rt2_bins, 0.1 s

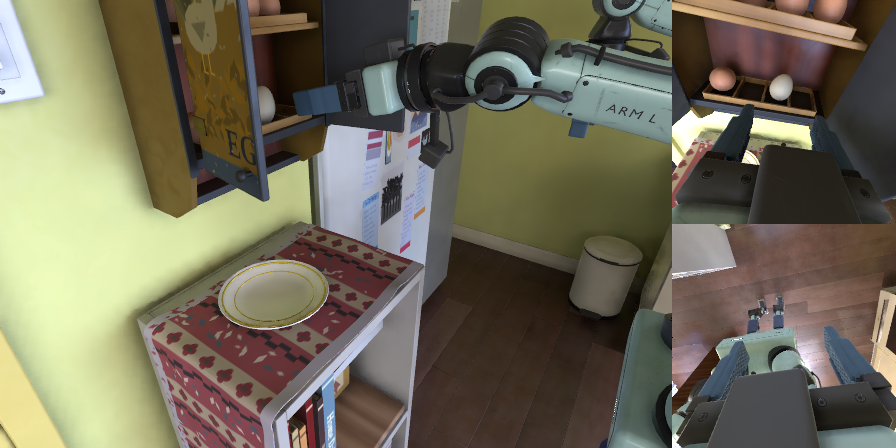R 285 -174 155, 0 0 -100, 0 -100 0, 94. L 520 351 280, 97 0 -24, 0 -100 0, 71. Camera 182 772 394, 54 -69 -49, -80 -60 -2

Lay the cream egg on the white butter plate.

0 128 128 128 128 128 128 0 142 129 125 129 121 128 74
